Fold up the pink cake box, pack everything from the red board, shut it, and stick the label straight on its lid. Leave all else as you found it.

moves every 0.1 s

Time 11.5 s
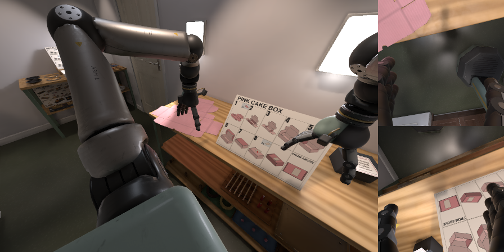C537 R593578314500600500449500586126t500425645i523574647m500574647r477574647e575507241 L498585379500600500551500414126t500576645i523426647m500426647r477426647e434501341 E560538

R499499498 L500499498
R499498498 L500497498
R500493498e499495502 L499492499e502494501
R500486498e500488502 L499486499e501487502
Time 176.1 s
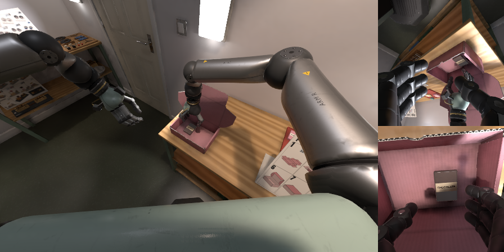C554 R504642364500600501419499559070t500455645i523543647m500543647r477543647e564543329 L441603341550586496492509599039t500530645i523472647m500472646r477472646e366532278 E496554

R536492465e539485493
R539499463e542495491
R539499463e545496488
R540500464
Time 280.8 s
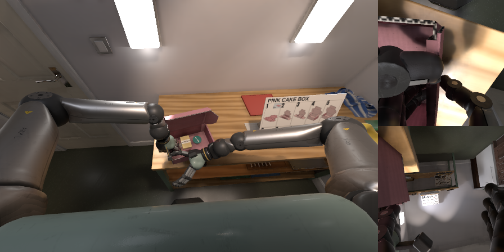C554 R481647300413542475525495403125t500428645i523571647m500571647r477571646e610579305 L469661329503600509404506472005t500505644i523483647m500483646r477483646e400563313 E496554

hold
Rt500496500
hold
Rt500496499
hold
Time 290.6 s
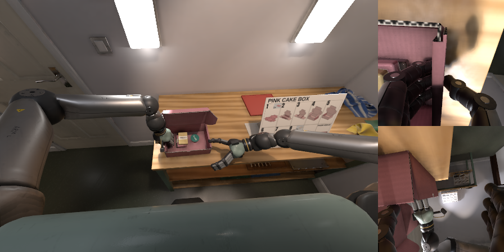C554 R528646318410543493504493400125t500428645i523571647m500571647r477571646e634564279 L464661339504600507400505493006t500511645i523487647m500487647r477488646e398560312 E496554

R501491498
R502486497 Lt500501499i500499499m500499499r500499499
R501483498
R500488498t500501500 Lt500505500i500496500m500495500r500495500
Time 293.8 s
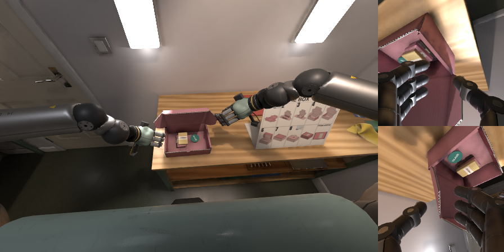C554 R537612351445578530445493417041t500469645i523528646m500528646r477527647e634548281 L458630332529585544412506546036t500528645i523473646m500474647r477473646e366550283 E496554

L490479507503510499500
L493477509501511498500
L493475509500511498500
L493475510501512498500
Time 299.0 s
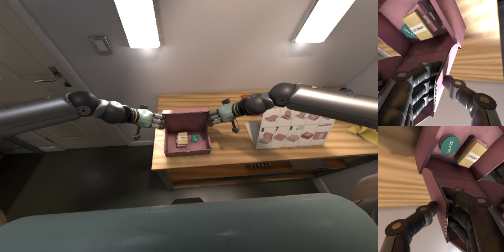C554 R525623356444574537425474439000t500489644i523507646m500506647r477505647e628552291 L461623350549575545416525549000t500511644i523495646m500493646r477492646e364552279 E496554

R495501495499513507500 L506500495500486493500t500493497e499506498
R496501495500513507500 L506500496501487492500e498505497
R496501495500513507500 L506501496501487492500
R495501495500512507500 L506501496502487493500
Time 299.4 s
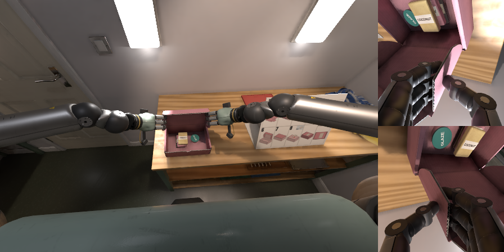C554 R523623354445569547418465455000t500489644i523506646m500506647r477506647e630555289 L464623349546569556411534531000t500510644i523495646m500493646r477492647e363554278 E496554

R494501495501512507500 L506500497502487493500
R495501495501512507500 L506500497502487493500
R495500496501511507500 L506500497503488493500
R497500497501507504500 L504499498502492495500
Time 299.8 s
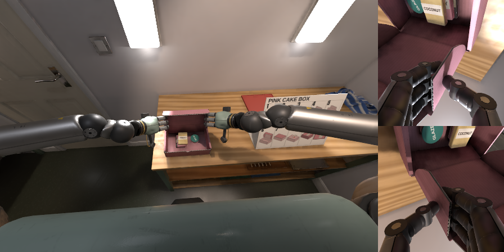C554 R521623353447563557415458468000t500489644i523506646m500506647r477506647e630559288 L466624348541563566411542516000t500511644i523495646m500493646r477492647e363559278 E496554

L502499498501497498500
hold
hold
R498503493507499501500 L502503492507501500500
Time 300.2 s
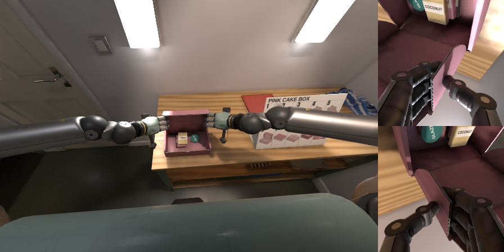C554 R521623353448562559415458468000t500489644i523507646m500506647r477506647e630559287 L466624348541561568411542515000t500511644i523495646m500493646r477492647e364560278 E496554

R498507487513499502500 L503507486513501500500
R500509483515500502500t500507498i500497498m500494497r500494497 L503509483516501501500
R500510484516500501500 L502510484516501501500e501540479
R500512485516500501500 L500511486516500501500
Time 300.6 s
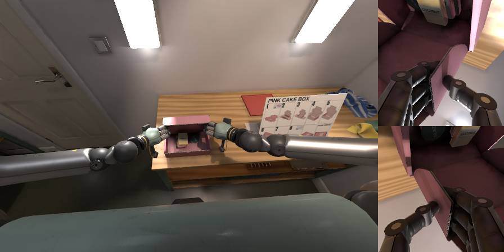C554 R521627347447547570416464460000t500488644i523507646m500506647r477505647e633567281 L467628342541547579410537524000t500511644i523494647m500493646r477493646e362573270 E496554

R500513487516500501500 L499512487517500501500
R501514488516500501500 L500513488517500501500
R501515488516500501500e490529500 L500514489516500501500
R500510493510500501500 L500509493510500501500
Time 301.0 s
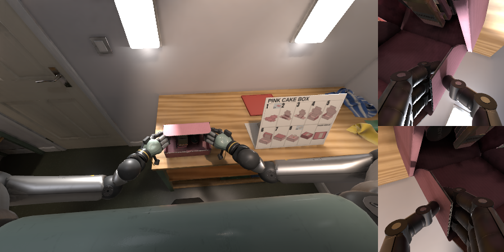C554 R522632343446530579416472453000t500489644i523507646m500506647r477506647e630579279 L467633338540529587410530532000t500511644i523494646m500493646r477492647e367588266 E496554

R499504497504500500500
hold
L500500499501500500500t500494498m500505498r500506497
hold
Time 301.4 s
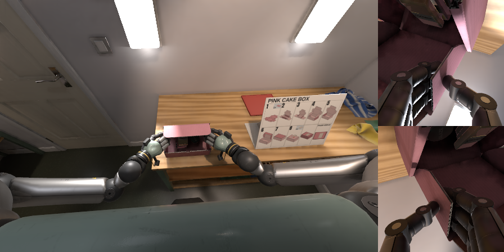C554 R522633343446529579416473453000t500489644i523507646m500506647r477506647e629581279 L467633338540528587410528532000t500511644i523495646m500493646r477491647e367590265 E496554

hold
R499507496507499501500 L501506496506500500500
R499513493513499501500 L502512493513500501500
R500516491515500501500 L502515491516500501500
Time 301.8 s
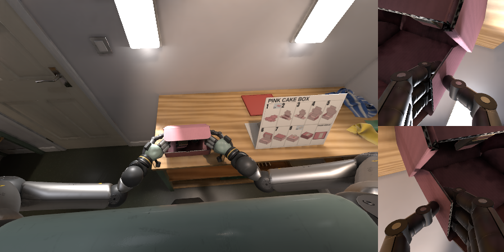C554 R522636341446518582417478449000t500489644i523507646m500506647r477506647e627586279 L467636336539517590409523535000t500511644i523495646m500493646r477492646e370595264 E496554

R500517492516500501500 L501516492516500501500
R500517493516500501500 L501516493516500501500
R500515494515500501500 L501515494515500501500
R500510497510500501500 L501509496509500501500
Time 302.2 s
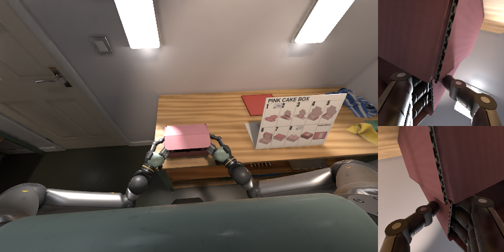C554 R522642338446500584417488446000t500489644i523507646m500506647r477506647e621597277 L467643334539498592409514539000t500511644i523495646m500493646r477492646e377605262 E496554

hold
R499500499t500506499m500493497r500492497
hold
Rt500504498i500498499m500494497r500494497 Lt500495499i500503499m500504499r500504499
Rt500502499i500499500m500498499r500498499 Lt500498500i500501500m500501500r500501500
Rt500500499i500501500m500501500r500501500 Lt500501500i500499500m500499500r500499500
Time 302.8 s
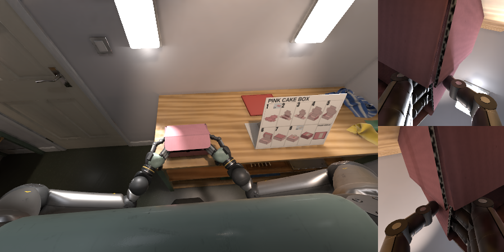C554 R522642338446498584417489446002t500488645i523507646m500507647r477507648e619599277 L467643334539498592409513539002t500512645i523494647m500492647r477491647e378606261 E496554

Rt500499500
Ri500501500m500501500r500501500 Li500499499m500499499r500499499
Rt500499500i500502500m500501500r500501500 Lt500501500i500499500m500499500r500499500
Rt500497500i500504500m500503500r500503500 Lt500503500i500497500m500497500r500497500
Rt500493500i500507500m500508500r500508499 Lt500508500i500491500m500492500r500493500
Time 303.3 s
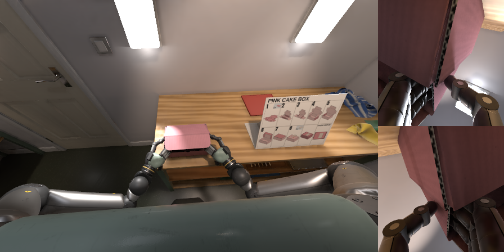C554 R522642338446498584417489446007t500485645i523510646m500509647r477509648e619599277 L467643334539498592409513539007t500514645i523492646m500490646r477489646e378606261 E496554

Rt500488500i500510501m500512500r500512499 L500500499t500513500i500487500m500489500r500490500
Rt500486500i500511501m500512500r500512500 Lt500514499i500487500m500489500r500490500
Rt500488500r500509500
Rt500497500 Lt500502500
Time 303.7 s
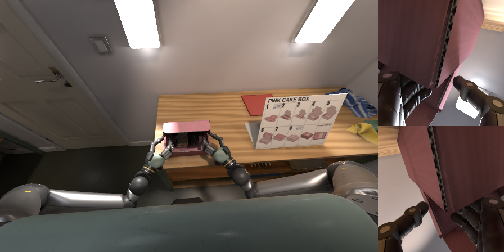C554 R522642338445498584417489446030t500472645i523520647m500521647r477521647e619599277 L467643333539498592409513539030t500527644i523479646m500479646r477479646e378606261 E496554

Rt500502500 Lt500498500
Rt500505500
R500499497 L500499497
R501498483 L501497483e497505484
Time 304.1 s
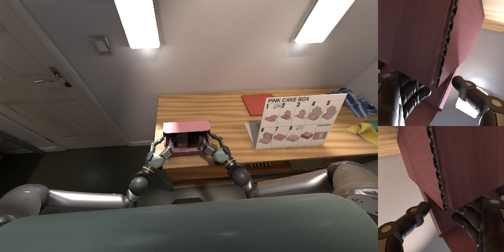C554 R522642337446498584417489446029t500475645i523522647m500522647r477523647e619599277 L468643332539498592409513539030t500525644i523477646m500478646r477478646e378606261 E496554

R503496468e508503481 L502494467e495508469
R504493458e511503471 L503493458e495507463
R504490456500499500500e512500467 L500493460501501500500e494502465
R504488462501493499500e518486474 L485495478500504501500e481482478
